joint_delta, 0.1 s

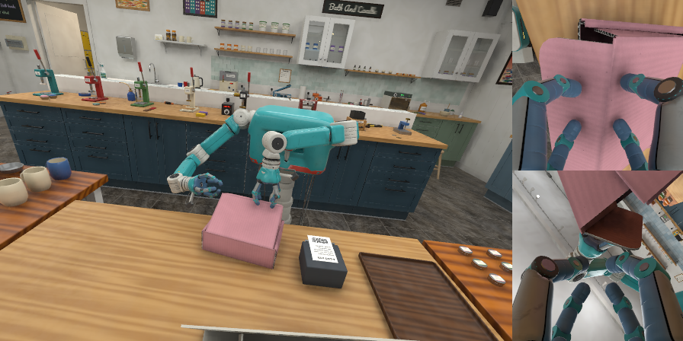R joints 30 42 -23 74 -25 65 -5, 526 -215 949, 20 95 25, -98 19 4, 28, tips 0 -21 123, 20 0 123, 0 21 123, -20 0 123. L joints 105 16 -89 56 -80 79 109, 562 -10 954, 17 1 -99, 64 76 12, 59, tips 0 38 123, 30 0 121, 0 -34 122, -33 0 123. Torso joints 396. Base. Camera 1260 99 1387, -89 -20 -41, -26 96 9

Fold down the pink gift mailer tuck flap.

R497512507501506509505510t500494500i506500500m500506500r494500500 L505519481563461462552496t500501500i502500500m500503499r501500499 B500500500
